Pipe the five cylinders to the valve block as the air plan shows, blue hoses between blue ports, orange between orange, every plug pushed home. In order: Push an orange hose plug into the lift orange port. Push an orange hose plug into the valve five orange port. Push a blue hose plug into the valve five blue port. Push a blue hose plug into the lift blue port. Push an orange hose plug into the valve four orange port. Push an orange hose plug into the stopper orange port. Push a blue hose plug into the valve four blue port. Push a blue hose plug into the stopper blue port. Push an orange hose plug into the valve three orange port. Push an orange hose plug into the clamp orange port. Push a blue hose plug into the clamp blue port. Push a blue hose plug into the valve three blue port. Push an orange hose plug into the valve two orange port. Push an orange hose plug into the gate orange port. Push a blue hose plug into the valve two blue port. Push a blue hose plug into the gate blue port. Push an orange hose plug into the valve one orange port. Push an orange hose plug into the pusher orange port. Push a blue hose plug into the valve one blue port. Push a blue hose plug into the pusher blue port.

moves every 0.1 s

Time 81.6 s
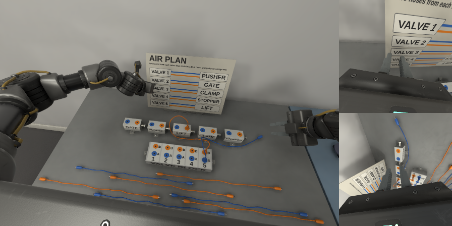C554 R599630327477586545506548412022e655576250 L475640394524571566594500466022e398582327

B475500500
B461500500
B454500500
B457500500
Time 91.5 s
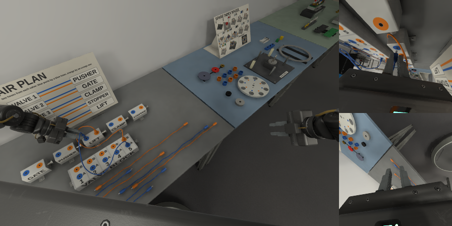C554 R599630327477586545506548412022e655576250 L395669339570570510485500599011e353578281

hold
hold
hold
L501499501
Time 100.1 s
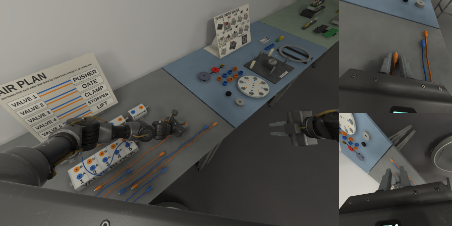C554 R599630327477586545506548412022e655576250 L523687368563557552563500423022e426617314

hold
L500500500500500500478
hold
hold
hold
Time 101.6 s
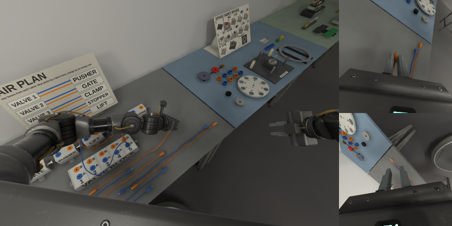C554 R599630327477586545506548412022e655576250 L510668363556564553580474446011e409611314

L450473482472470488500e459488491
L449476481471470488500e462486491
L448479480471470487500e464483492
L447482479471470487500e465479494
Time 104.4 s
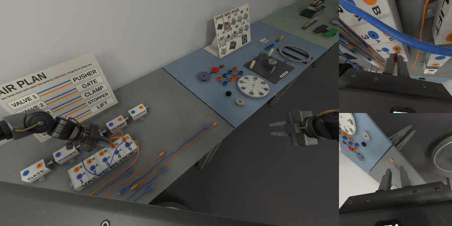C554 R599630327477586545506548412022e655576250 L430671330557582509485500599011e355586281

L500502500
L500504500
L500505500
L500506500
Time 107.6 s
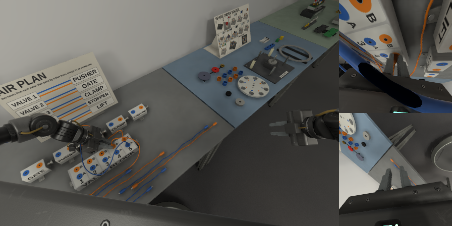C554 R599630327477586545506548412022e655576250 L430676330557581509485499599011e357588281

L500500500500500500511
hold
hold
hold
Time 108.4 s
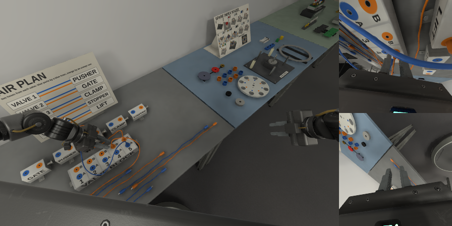C554 R599630327477586545506548412022e655576250 L426670329557582509485500599022e354582279

L477444481492499500500
L487443467479497500500
L500450454468496503500
L510460445462496509500
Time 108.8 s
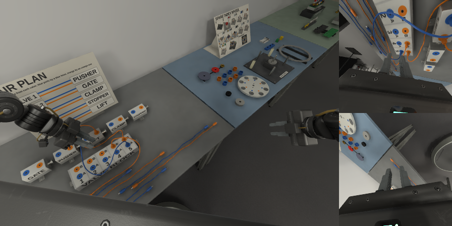C554 R599630327477586546506548412022e655576251 L420648318556582492481522596022e348568276

L517475439463497517500e514510530
L519487435466498524500e522513543
L518500438474499530500e531513554
L516511445481500534500e542511565
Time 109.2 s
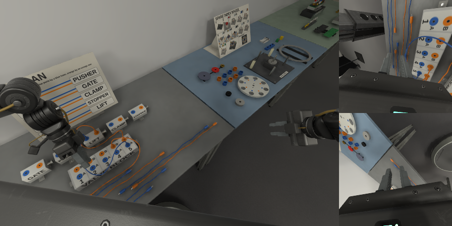C554 R599630327477586545506548412022e655576250 L427642293533584457465553577022e355572290

L513522452489501537500e556511574
L509533458496501539500e575515579
L505543466502501539500e595523575
L498553477509501538500e607529562
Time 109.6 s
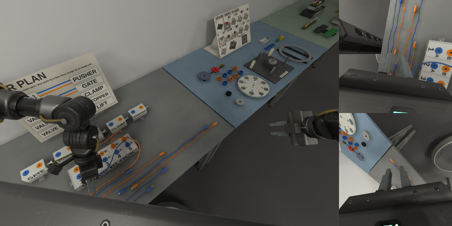C554 R599630327477586545506548412022e655576250 L431654276488586450441535573022e383578319

L490557490512501534500e602530541
L481554506511500524500e572516523
L476544518508500514500e536505510
L476527523e504495503
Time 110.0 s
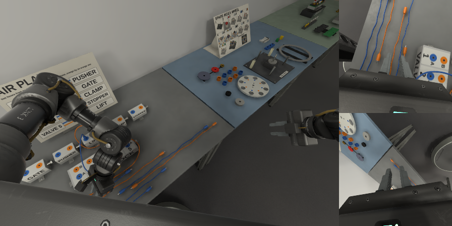C554 R599630327477586545506548412022e654576251 L424675277458582461435502576022e411586331

L481513519502500501500e492493500
L490503511e491493500
L497500503e497499499
hold
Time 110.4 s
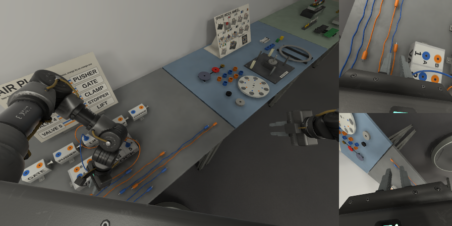C554 R599630327477586545506548412022e655576250 L420678282457582463435500576022e410584331

hold
hold
L493503495500500500496
L487505490
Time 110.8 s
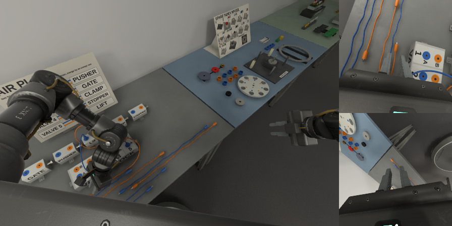C554 R599630327477586545506548412022e655576250 L420678281457582463435500576022e409584330

L484509486
L485511486
L489514491
L494515496
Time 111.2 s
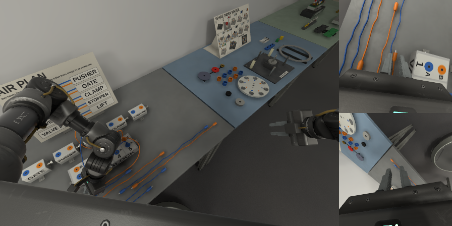C554 R599630327477586545506548412022e655576251 L414682276457582463435500576018e405588327

L498513499
L500509499
L500504500
hold
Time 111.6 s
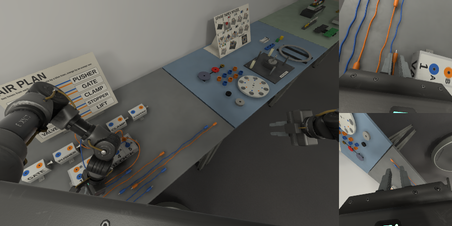C554 R599630327477586545506548412022e655576250 L413687276456582462435500576018e405591326

hold
L500501500500500500482
hold
hold
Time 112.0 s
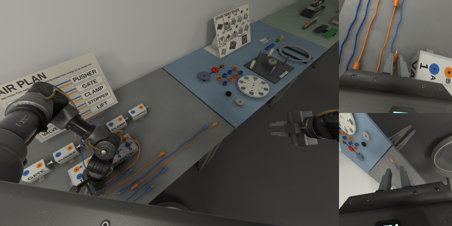C554 R599630327477586545506548412022e655576250 L413687276457582462435500576012e405591326

hold
hold
hold
L510493492
L522482486501500500500
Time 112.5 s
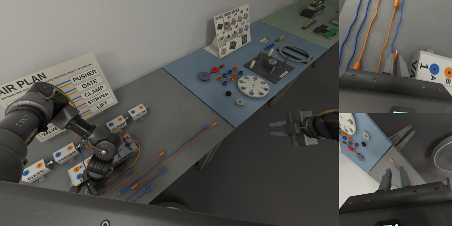C554 R599630327477586545506548412022e655576250 L414686275457582462435500576011e406591326

L535464492503498497500
L539450508505495495500e517466520
L538444526507491492500e504446521
L533446539509489491500
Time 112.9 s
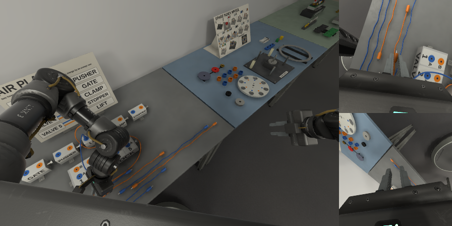C554 R599630327477586545506548412022e654576251 L428669277464587466430499572011e412580333

L528451550511487489500
L525455556512487489500
L524459561514486489500
L524463565515486489500
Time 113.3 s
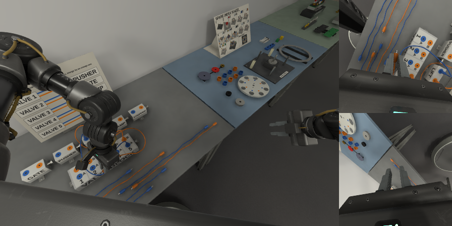C554 R599630327477586545506548412022e655576250 L439651298482596476419500558011e403556334

L523468570517485489500e475462489
L522472572518485490500e481468491
L520477573519484490500
L518481575521483491500
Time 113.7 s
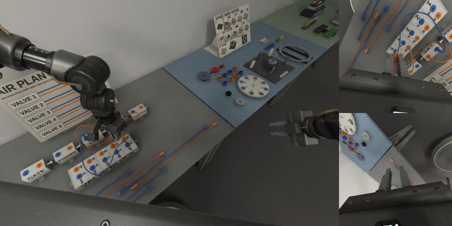C554 R599630327477586545506548412022e655576250 L448639326499600498408500540011e394544331

L517488576523482492500
L516493577525482494500e508500504
L516500578526481495500e516506508
L514506575527480496500
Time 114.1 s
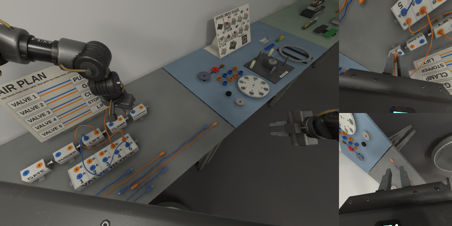C554 R599629327477586545506548412022e655576251 L454636356504595530401500516011e397543332

L512512565526481498500e521540511
L509516554525483499500e516567504
L506522545524484501500e516580499
L503535542526481503500e527585494
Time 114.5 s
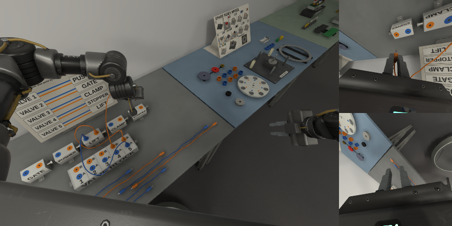C554 R599630327477586545506548412022e654576250 L458641379495581559400500491011e403565334

L503546536527480505500e533580490
L502554521522484505500e527564486
L500553509516489504500e518542488
L499542501e509523491
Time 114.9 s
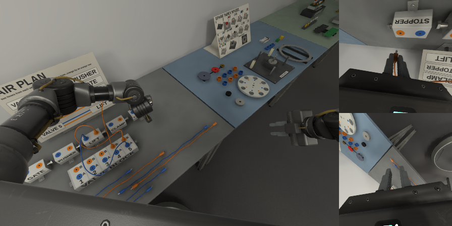C554 R599630327477586545506548412022e654576250 L458660390475560576405500469011e414590330

L499530498503499501500e505511496
L499515498e501505498
L500507497e501501500
Le499500500
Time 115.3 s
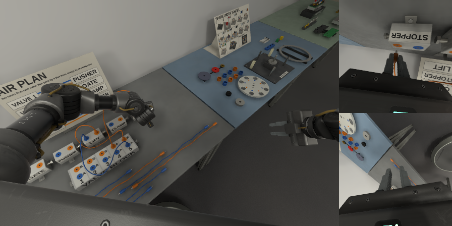C554 R599630327477586545506548412022e655576250 L459668390474558577405500468011e416593329

hold
hold
hold
L500500500
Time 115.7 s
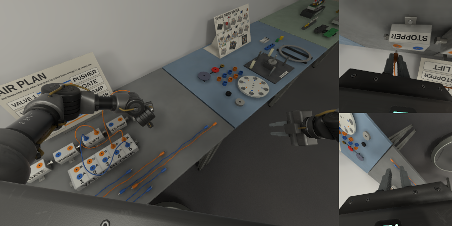C554 R599630327477586545506548412022e655576250 L459668389474558577405500468011e416593329

hold
hold
L500501500
L500502499
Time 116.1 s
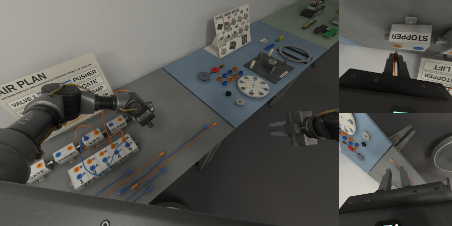C554 R599630327477586545506548412022e654576250 L459669389474558577405500468011e416593329

L500504499e499503499
L500505499e498505497
L499505500e498505497
L500505501e499503498
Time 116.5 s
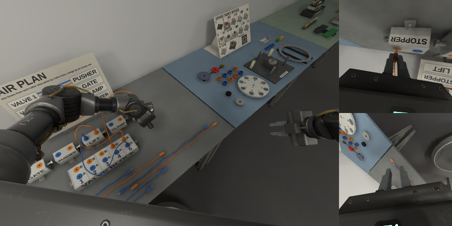C554 R599630327477586545506548412022e655576250 L459670389474558577405500468011e416594328

L500506500e499504498
L500506499e500503498
L500506499e500503499
L500507499
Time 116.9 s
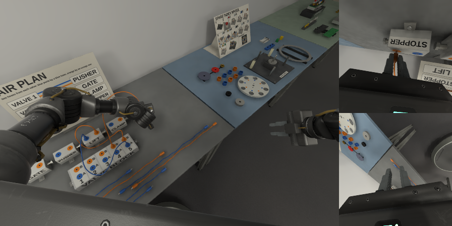C554 R599630327477586545506548412022e655576251 L459672390474557577405500468011e416595327

L500509499
L500510500
L500512500
L500512500
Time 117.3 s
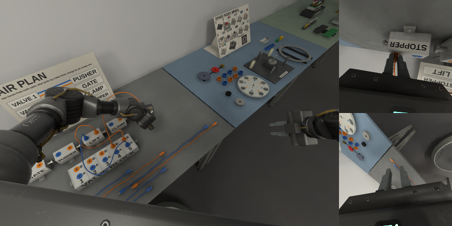C554 R599630327477586546506548412022e655576251 L459673390473557578405500468011e417596328

L500513500
L500502502500500500500
L500502501498501499500
hold
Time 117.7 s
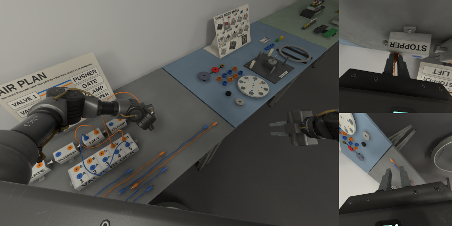C554 R599630327477586545506548412022e655576251 L459673390473556578405500468011e417596328

hold
L500502500499500500500
hold
hold
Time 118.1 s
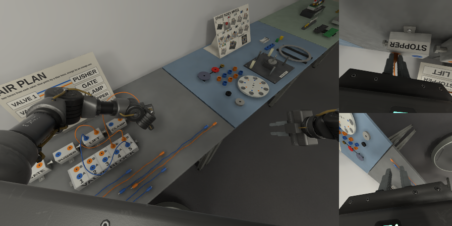C554 R599630327477586546506548412022e655576251 L459673390474557578405500468011e416596328

L500501500
L500500499499501499500
hold
L500500500499500500500
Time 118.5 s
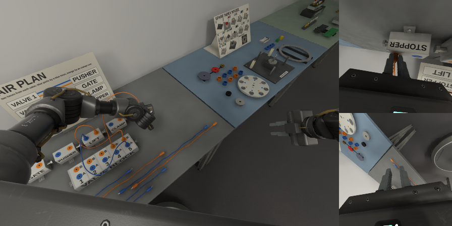C554 R599630327477586545506548412022e655576250 L459673389474558578405501468011e416595327

hold
hold
hold
R491494498500497500500 L500500500500500500515
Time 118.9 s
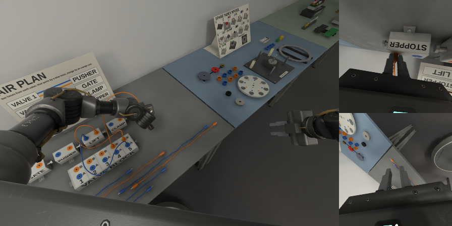C554 R599630327477586545506548412022e655576250 L459673389474558577405500468011e416596327

R481489496500493500500e498496511 L501499498500500500511
R465493492500480500500e496497517 L503493491
R453502489500467500500e493504520 L506485480
R444510486502459501500 L509472467499500500500
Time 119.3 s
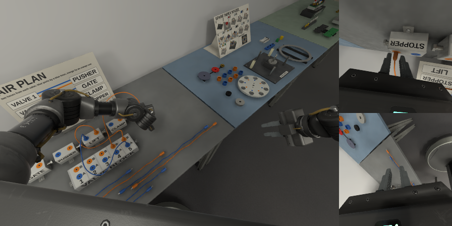C554 R587628324467586538528548417022e653576256 L460671386474558577405500468022e414597326

R443512486504459502500 L510461460499503499500
R442516485505459503500 L506455462497516497500
R443516486507461503500 L501457469494530495500
R449515488507466503500 L496466477493535496500e439427510
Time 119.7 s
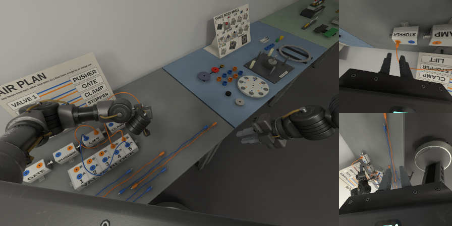C554 R564634319448583520566554447022e646585266 L463655372492562578401503488022e398598319

R457513490507471503500 L493475482492534497500e442431499
R462512490507474503500 L493479485493532498500e446450485
R457514488510471504500 L492475484493538500500e446457474
R449517486512467505500 L489473481494544503500e451459470
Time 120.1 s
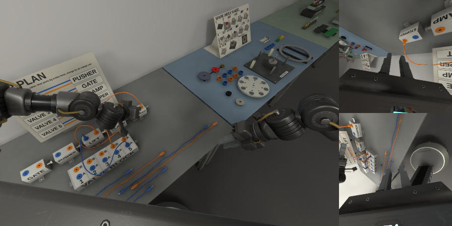C554 R547639314439579506577561483022e637593274 L461645364527569567406506533022e377575315

R444519485514464505500 L483472481496548507500e457459470
R443520486515464506500 L480475482498549509500e469462476
R444520486516465507500 L478477484501548513500e480466484
R446520486516465508500 L478478484504547515500e490470492
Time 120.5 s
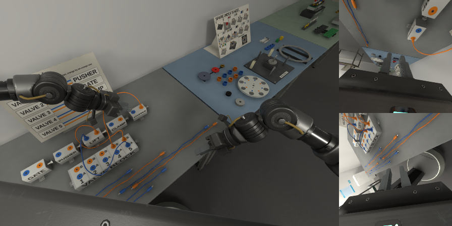C554 R525647308434574489568565532022e623603284 L454636357553576538445497583022e364561306

R447520486517465508500 L477480485508546518500e495474496
R447520486518465509500 L475483487512544519500e498476499
R446520486519466509500 L473487489516543520500
R447520486519466510500 L472490491520541521500
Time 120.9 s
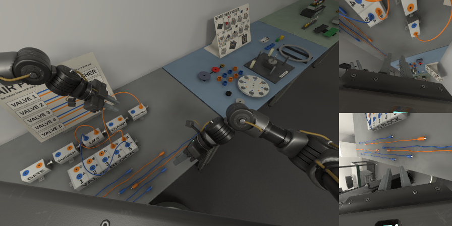C554 R504655302434571474535559573022e603610293 L444628352549585519504476597022e362551304

R448521485520466510500 L473495492524539521500
R449521486520466511500 L476497494526536520500
R450521486521467512500 L480500496526532517500
R450522486521466513500 L483503497524527514500
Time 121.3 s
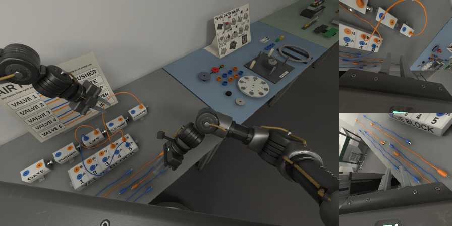C554 R483664297438569463487538592022e582612300 L434627350536589528557455569022e358549299

R451522486521467513500 L487507498518518509500
R453522486521468513500 L490508498511510505500
R457523486518473511500 L494506499505504503500
R463522487513481508500
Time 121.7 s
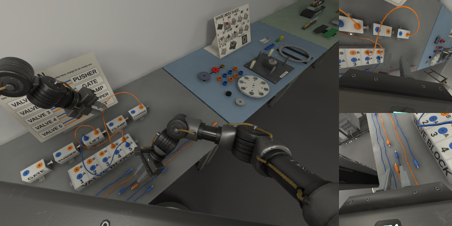C554 R465673291444570456445508583022e561610303 L430630349534586537572451549022e355552294

R472518488507490505500
R482514490503496502500 L501499500500500500500
R491509494
hold
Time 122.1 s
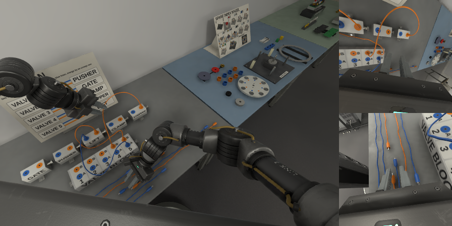C554 R456679287445571455436500577022e550611301 L430630349533586538572451548022e355552294

R500500500
hold
hold
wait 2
L501500499
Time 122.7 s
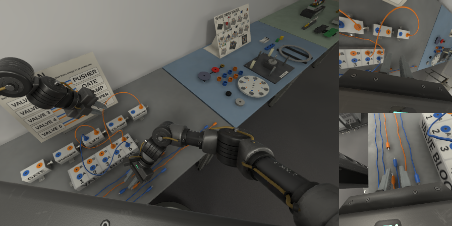C554 R456679287445571455437500577022e550611301 L430630349534586538572451548022e355552294

R500500499
hold
hold
hold
R494501495
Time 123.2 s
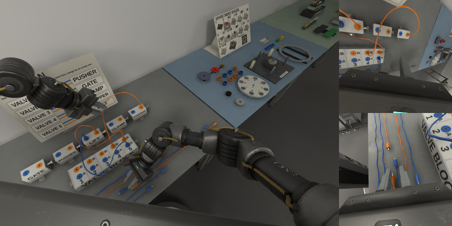C554 R456679287445571455437500577022e550611301 L430630349534586538572451548022e355552294

R488504490
R483508486500501500500
R484511487 L500500500
R488513491
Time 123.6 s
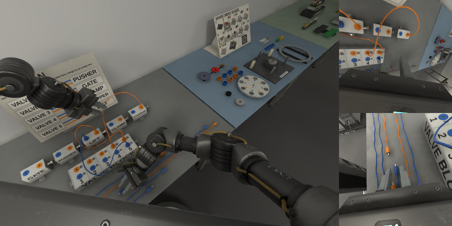C554 R449682282445571456437500578022e545613298 L430630349534586538572451548022e355552294

R495514495
R499512499e495500499
R500509500e497497502
hold
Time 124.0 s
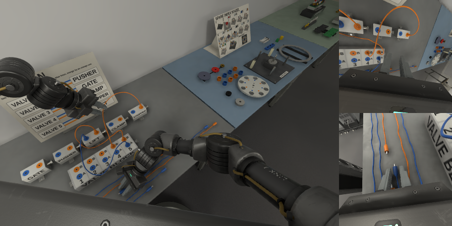C554 R449687281445571456437500578022e542613297 L430630349533586538572451548022e355552294

hold
hold
R500500500500500500478
hold
hold
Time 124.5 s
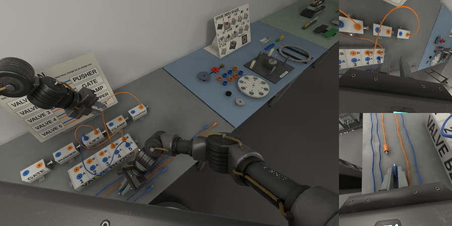C554 R449687281445571456437500578012e542613297 L430630349534586538572451548022e355552294

hold
hold
hold
R500485500
R500469502499502499500
